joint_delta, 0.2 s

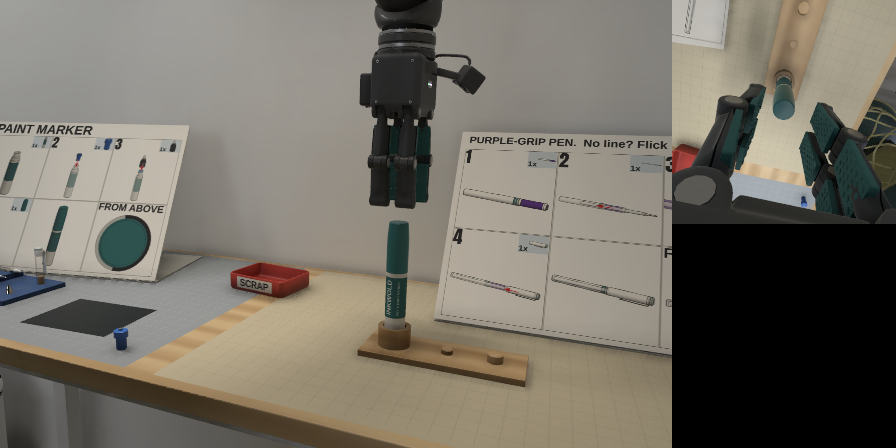R joints 157 -9 16 99 3 -56 77, 700 0 199, 0 0 -100, -87 -50 0, 45. Torso joints 405. Camera 272 -453 269, 59 79 -18, 81 -59 2

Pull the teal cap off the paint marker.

R495499499504500508499500
